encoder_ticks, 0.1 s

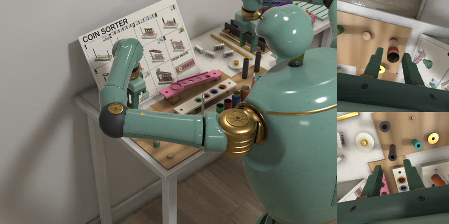R joints 122 48 -92 110 -116 117 113, 498 -214 140, 0 0 -100, -100 0 0, 40. L joints 110 50 -88 98 132 -116 -2, 554 266 89, 0 0 -100, 100 1 0, 36. Torso joints 184. Base. Camera -605 1068 1241, 59 -49 -64, -64 -77 0
3432,2597,999,3302,727,3381,3334,40,3304,2615,1044,3168,3550,726,2023,36,184,0,0,2048

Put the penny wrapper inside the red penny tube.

3432,2597,999,3302,727,3381,3334,40,3305,2614,1043,3168,3552,725,2025,33,184,0,0,2048
